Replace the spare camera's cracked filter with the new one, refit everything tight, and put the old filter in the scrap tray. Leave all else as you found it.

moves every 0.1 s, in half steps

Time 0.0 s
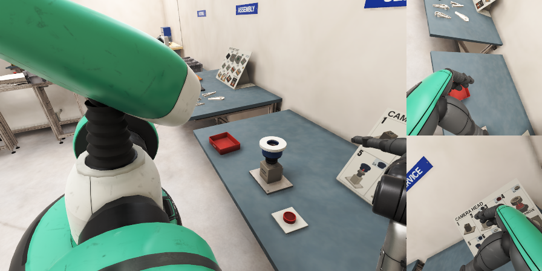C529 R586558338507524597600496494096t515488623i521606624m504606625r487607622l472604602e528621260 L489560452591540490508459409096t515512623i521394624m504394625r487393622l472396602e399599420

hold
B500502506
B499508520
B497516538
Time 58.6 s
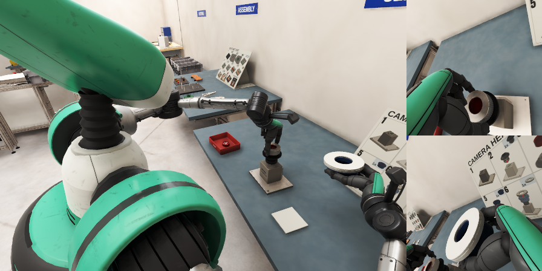C529 R587601370458517589591507541068t517513625i525589626m504603625r488603622l472601604e529612256 L554610418500600501438500422036t515488624i515419626m507456574r490460566l479461559e462569436

L501500497500502500500t500501500
L499498498500512500500t501493500i502511499m500500498r500500498l500499499
L499498498499522498500t501483498i502521497m500500497r500500497l500500497
L499500498499526498500t502478496i503525495m500500497l501500497
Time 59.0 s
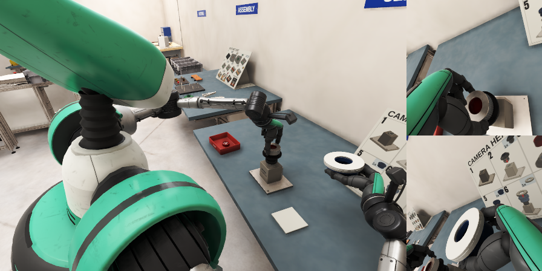C529 R587601370458517589591507541068t517513625i525589626m504603625r488603622l472601604e529612256 L554610418500600501432500427033t516486625i515421625m507456572r490460564l479461558e460569437

L499500498500528500500t500479496m500500497r500500497l501500497
L499498498500528500500t500476495i504528494m500500497r500500497
L501498497499528498500m500500497r500500497l500500498
L501498497499530498500t498476495m500500497r500500497l500500498
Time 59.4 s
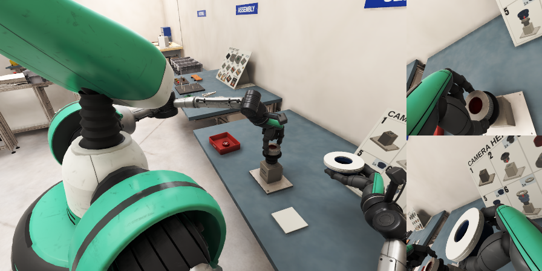C529 R587601370458517589591507541068t517513625i525589626m504603625r488603622l472601604e529612256 L554610418500600501420500440032t517485624i515421625m507456569r490460561l479461555e457570440

L498498497500530500500
L498498497500528500500m500500497r500499497l500499498
L501498497499528498500e484496509
L500498496497530499500m500500497
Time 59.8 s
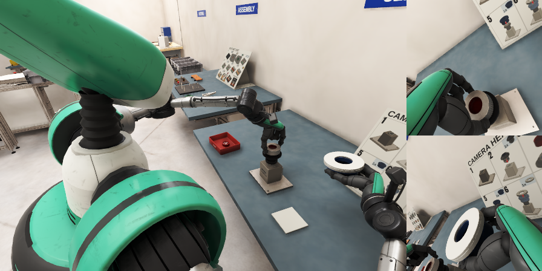C529 R587601370458517589591507541068t517513625i525589626m504603625r488603622l472601604e529612256 L554610418500600501410500457032t518485624i514421625m507456565r491459558l479460552e453570442

L499498498500528500500t495476495m500499498r499499499l500499499
L500498496500522500500
L499498498500490500500t492477495r499499499l500499499
Lt490477495r500499499
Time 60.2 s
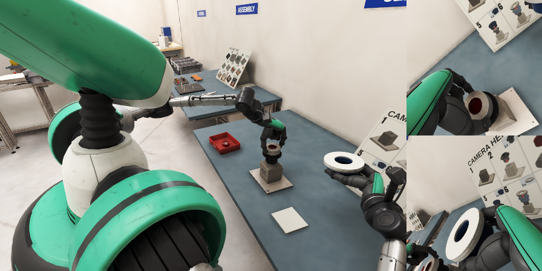C529 R587601370458517589591507541068t517513625i525589626m504603625r488603622l472601604e528612256 L555610417500600501406500467032t520485624i514421625m507455563r490458556l478459551e452570442

L498498501500494500500
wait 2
L498498501t496488498i502514498
L498496501t499500500i499500500
Lt500501500i500499500
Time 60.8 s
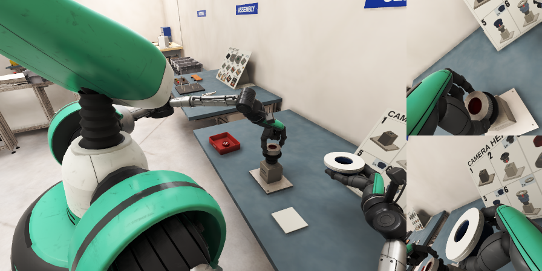C529 R587601370458517589591507541068t517513625i525589626m504603625r488603622l472601604e528612256 L555610417500600501407500464033t519485624i514421625m507455563r490458556l478459551e453570442

L498494501t499501500i500499500
L500488500t500502500i501499500
R498498501 L498482501t500502500i501498500
R492498509 L496474505499498498500t499508500i501493500m500501504r500500503l500500502
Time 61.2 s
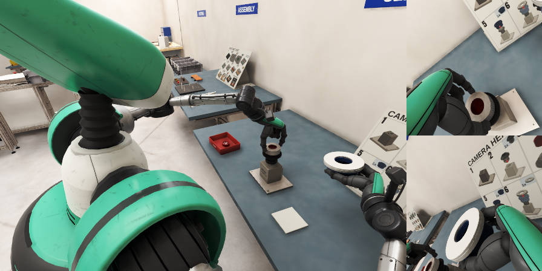C529 R587601370458517589591507541068t517513625i525589626m504603625r488603622l472601604e529612256 L554608418500600500407500464037t519488625i514418625m507455563r490458556l478459551e453570442

R482498522503502501500 L492464509495492496500t497506500i500494500m500501506r500501504l500501503
R466498545503506501500 L486458520491486492500i500497500m500500506r500503504l501502506
R451500567504508502500 L478460531486480487500m500500506r500501505l500501503
R438500581504510502500 L473464538483474487500t499500500m500501505
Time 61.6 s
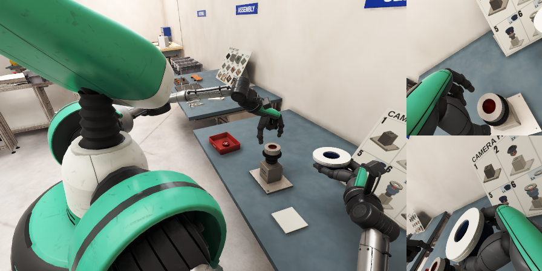C529 R581601379461515591592507538068t517513625i525589626m504603625r488603622l472601604e529613258 L552600421506600495410503456045t516494625i514413625m507456570r490460561l478460556e448568444

R433500589505510504500 L469470543482472485500r500500504l500500502e447496521
R432498590506510503500e463566584 L468476546482474485500m500500502r500500502
R433500589506512503500e444574599 L468478548482474485500r500500502
R433500589504512502500 L468482548482472485500l501500502
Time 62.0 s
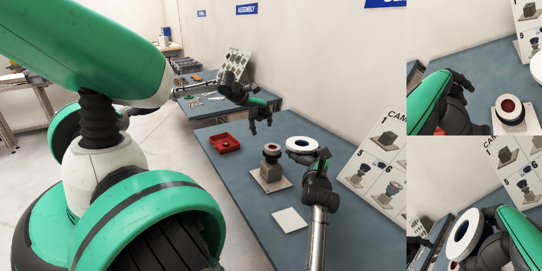C529 R567601398467510594594508532068t517513624i525589626m504603625r488603622l472601604e522625274 L546595430520597484422506438045t515494625i514413625m507457574r490460565l478460558e437568448

R438498586504510502500 L468478548484472484500
R445504573504508502500 L467480547482472485500
R457510557503506501500e457520557 L467480547482472485500l500501501
R468516541502504499500e482508529 L467480547482474485500
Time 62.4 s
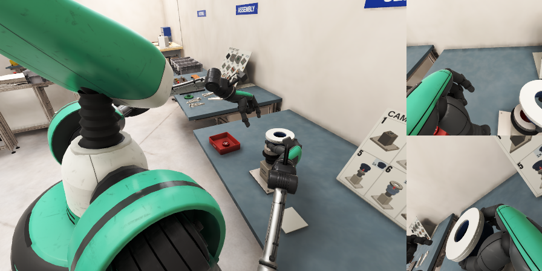C529 R556601412472508596596509527068t517513624i525589626m504603625r488603622l472601604e510633291 L540591439533592478435506424045t515494625i514413625m507456574r490460566l479460559e425570451

R479516528e491504517 L468480546482474485500
R487510514e493502508 L468482546482472485500
L471482542485474486500
R500500500 L481490527491484492500
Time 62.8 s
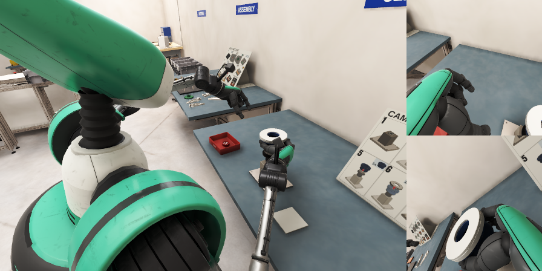C529 R552604417474507596596509526068t517513624i525589626m504603625r488603622l472601604e509633293 L533586450550583475453501412045t515494625i514413625m507456574r490460566l479461560e415570451

L492496509
hold
hold
hold
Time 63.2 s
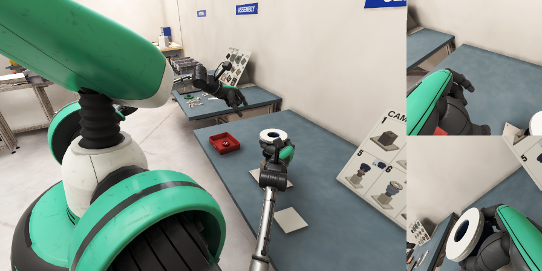C529 R553604417474507596596509526068t517513624i525589626m504603625r488603622l472601604e509633293 L532585451552582475455501410045t515494625i514413625m507456574r490460566l479461560e414570451

L500498500
R499498498
R501498497
hold
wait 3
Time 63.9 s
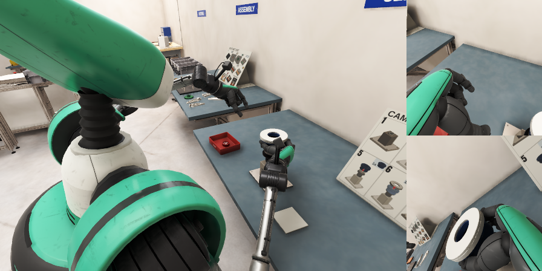C529 R553604417474507596596509526068t517513624i525589626m504603625r488603622l472601604e509633293 L533585451551582475455501411045t515494625i514413625m507456574r490460566l479461560e414570451

R500502500501500502500
R500506500
R500510500
R497510499
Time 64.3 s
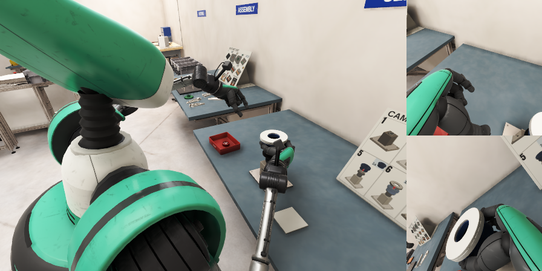C529 R553606417474506596596509526068t517513624i525589626m504603625r488603622l472601604e509633293 L533585451551582475455501411045t515494625i514413625m507456574r490460566l479461560e414570451

R499510498
R500512500
R500512500
R499512498
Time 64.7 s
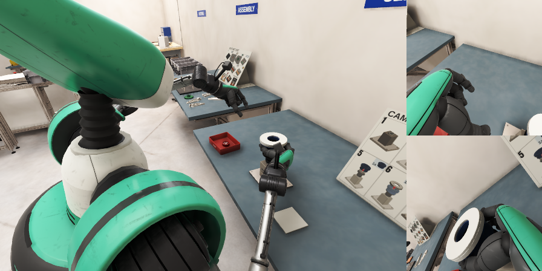C529 R553608417474507596596509526068t517513624i525589626m504603625r488603622l472601604e508634292 L533585451551582475455501411045t515494625i514413625m507456574r490460566l479461560e414570451

R499510498
R500510500
R500510500
R499510498
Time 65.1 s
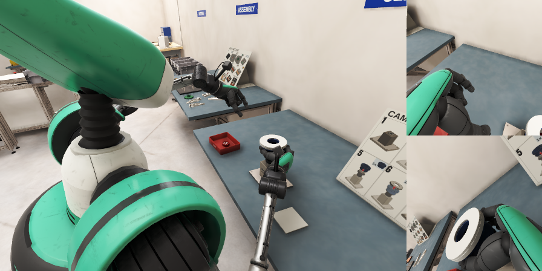C529 R553611417474506596596509526068t518513625i525589626m504603625r488603622l472601604e508634291 L533585451551582475455501411045t515494625i514413625m507456574r490460566l479461560e414570451

R499506498
hold
hold
L522508462
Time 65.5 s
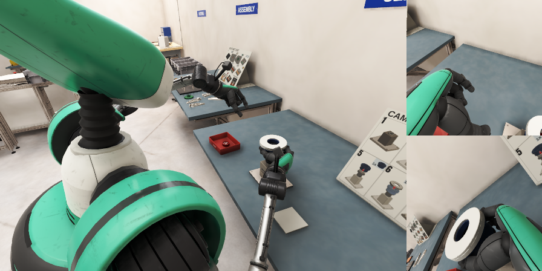C529 R553611417474506596596509526068t518513625i526589626m504603625r488603622l472601604e508634291 L533585451552582475456501410045t515494625i514413625m507456574r490460566l479461560e414570451

L545516426t500496500i501504500
L558520407e574508497
L557520410i500504500e574504492
L553520415t500497500i500503500
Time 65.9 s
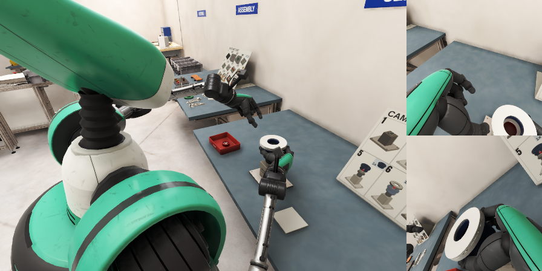C529 R553611417474506596596509526068t519513625i526589626m504603625r488603622l472601604e508634291 L545590432551582475455501411039t515490625i515417625m507456574r490460566l479461560e428572450

L547522420t500498500i500503500
L538532434t500490499i501510499m500500498r500500498l500499498
L530536451t500501500i500501500m499500500r500500501l500500499
L519536468t500501500i500497500r500500501
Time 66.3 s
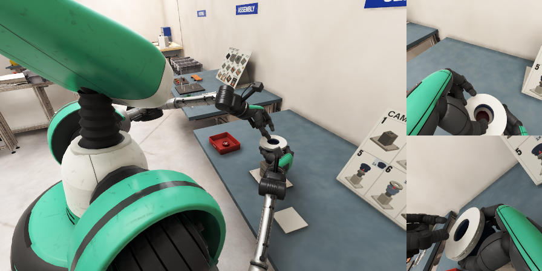C529 R553611417474506596596509526068t519513625i526589626m504603625r488603622l472601604e508634291 L552597419551582475455501411032t515486624i515422625m506456573r490460566l478461559e440575447

L511534480m500500501l501500501
R500502500 L506526490
R500504500 L502520496e500504500
R500506500 L500522500e498502501
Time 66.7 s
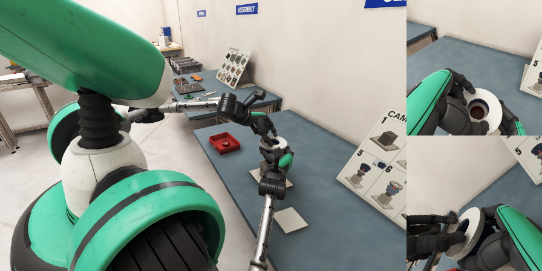C529 R553611417474506596596509526068t520513625i525590626m504603625r488603622l472601604e508634291 L554601418552582475455501411035t516488624i516419625m506456574r490460566l479461560e442577446

R500508500t497499500 L500526500i499500500
R500506500 L500530500
R500506500t496498500 L502534499t498500500
L502530496t498499500
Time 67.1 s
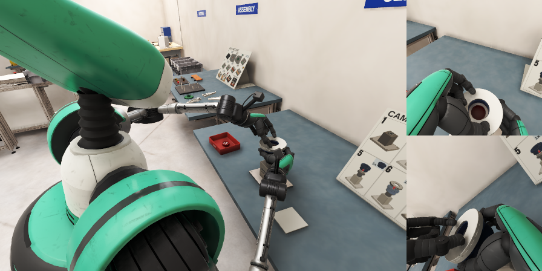C529 R553613417474507596596509526071t517509625i526587627m504603625r488603622l472601604e508634291 L553602418553581475455502411036t517489624i516420625m506456574r490460566l479461560e441578446

Rt498506499 L502530496i498499501
R495502499500500500500t499511499 Lt497499500
L504530495499498505500t496499500
Rt499505500 Lt496498500
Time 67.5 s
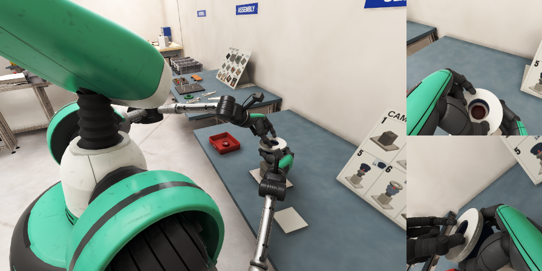C529 R553613417474507596596509525070t517510624i526587627m504603625r488603622l472601604e508634291 L553602418553581476455502411036t517488624i516419626m506456574r490460566l479461560e441578446

Rt499507500
Rt500509500 L503528498t496498501i497499500
Rt500512500 L502514499
Rt501515499 L499496503t495498500
R496500498t501517499 L493476516
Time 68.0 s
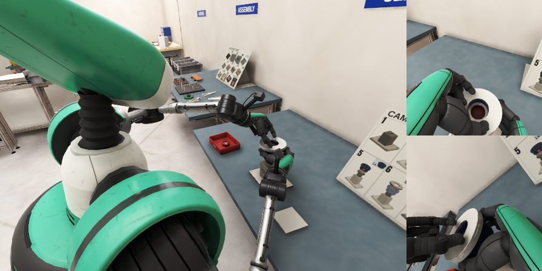C529 R553613417474507596596509526070t517510625i526587627m504603625r488603622l472601604e508634291 L553602418552582475455501411035t515487625i514419626m506456574r490460566l479461560e442577446

R496496498 L480456530
R496494498 L469440543t502501500i501500500e462470515
R496494498 L466440549i502500500e456470516
R496494498 L476462534t503501500
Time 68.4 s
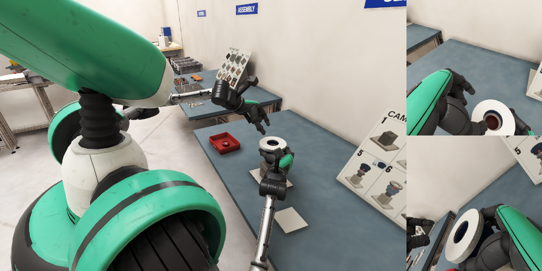C529 R553612417474507596596509526069t516511625i525587627m504603625r488603622l472601604e508634291 L548591427552582475456500410034t513487625i514419626m506456574r490460566l479461560e435572449

hold
L498498501
hold
Rt500502499i498483499 L496496505
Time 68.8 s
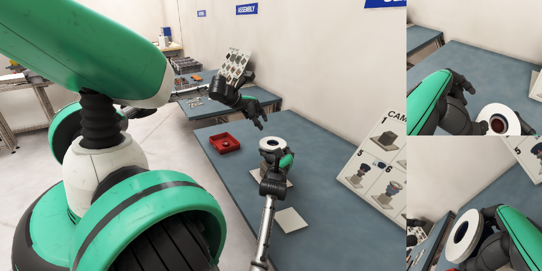C529 R553612417474507596596510526069t516511625i525587627m504603625r488603622l472601604e508634291 L547590428551582475456500410035t515487625i515418626m506456574r490460566l479461560e433572449

R496498498t500501500i499494500l500501500 L481490527
Rt501500500i500501500r500501500 L465484555
R495500496t500500501i500502500m500502500r500502500 L454478568
R498500492t500499500i500502500m500503500r500503500l500502499 L453478571
